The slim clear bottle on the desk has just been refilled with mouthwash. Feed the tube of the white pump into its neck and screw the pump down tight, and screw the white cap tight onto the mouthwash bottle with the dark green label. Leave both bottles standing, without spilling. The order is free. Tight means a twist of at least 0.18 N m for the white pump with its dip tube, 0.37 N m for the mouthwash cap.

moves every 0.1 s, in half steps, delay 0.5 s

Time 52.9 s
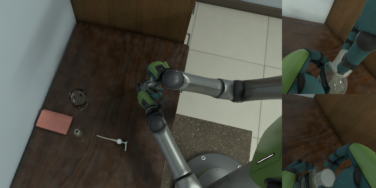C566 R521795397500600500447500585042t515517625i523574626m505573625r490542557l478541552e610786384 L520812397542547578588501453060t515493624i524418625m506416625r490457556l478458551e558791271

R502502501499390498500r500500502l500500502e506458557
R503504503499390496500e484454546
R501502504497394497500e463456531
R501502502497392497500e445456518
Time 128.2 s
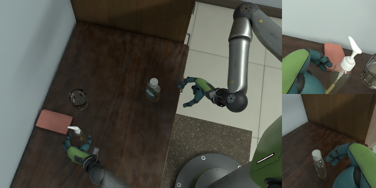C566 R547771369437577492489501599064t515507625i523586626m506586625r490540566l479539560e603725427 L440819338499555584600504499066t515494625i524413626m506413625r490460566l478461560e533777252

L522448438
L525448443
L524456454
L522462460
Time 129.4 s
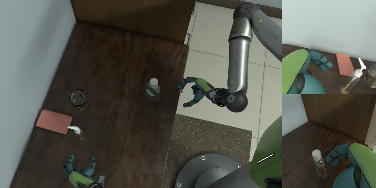C566 R547771369437577492489501599064t515507625i523586626m506586625r490540566l479539560e603725427 L449797311499555584600504499066t515494625i524413626m506413625r490460566l478461560e541774219

hold
hold
hold
hold
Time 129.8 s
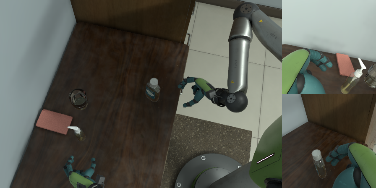C566 R547771369437577492489501599064t515507625i523586626m506586625r490540566l479539560e603725427 L449797311499555584600504498066t515494625i524413626m506413625r490460566l478461560e541774219

hold
hold
hold
hold
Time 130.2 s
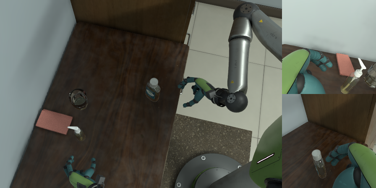C566 R547771369437577492489501599064t515507625i523586626m506586625r490540566l479539560e602725427 L449797311499555584600504498066t515494625i524413626m506413625r490460566l478461560e541774219

hold
hold
hold
hold
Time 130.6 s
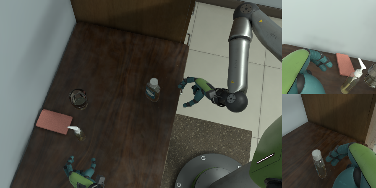C566 R547771369437577492489501599064t515507625i523586626m506586625r490540566l479539560e602725427 L449797311499555584600504498066t515494625i524413626m506413625r490460566l478461560e541774219

hold
hold
hold
hold
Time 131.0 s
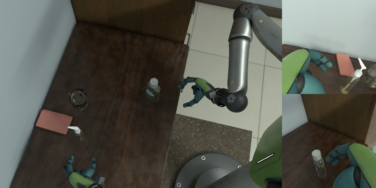C566 R547771369437577492489501599064t515507625i523586626m506586625r490540566l479539560e602725427 L449797311499555584600504498066t515494625i524413626m506413625r490460566l478461560e541774219

done
